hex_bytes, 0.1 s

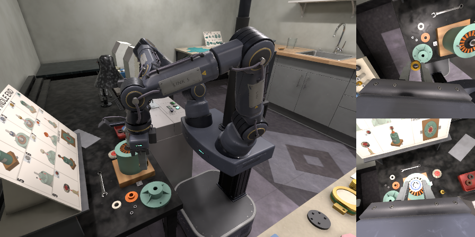R -199 374 601, -52 84 -17, -31 0 95, 34. L -107 393 424, 0 100 0, -14 0 99, 25. Base. Camera 1366, 0 49 87, 100 0 0

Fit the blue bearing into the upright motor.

7B27FE875800800800FEC800800800800800800FFF800800800
